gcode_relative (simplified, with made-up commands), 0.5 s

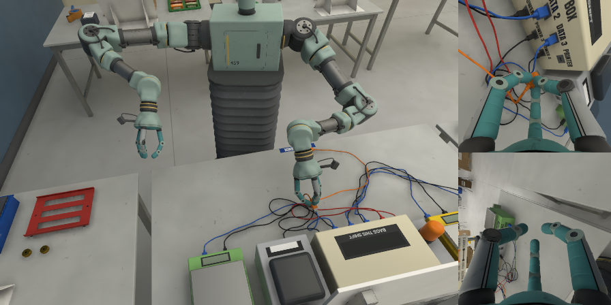R 502 -335 223, 74 0 -67, -67 0 -74, 27, tips 0 -21 146, 19 11 147, -18 11 147. L 608 248 130, 62 25 -74, 68 28 67, 6, tips 0 5 144, 13 -6 145, -13 -5 145. Base. Camera 1107 27 934, -66 -8 -75, -7 100 -4

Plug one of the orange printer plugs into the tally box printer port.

T2 G91 G1 X52.6 Y6.4 Z-13.8 A1.4 B-4.3 C-3.1 S0.0
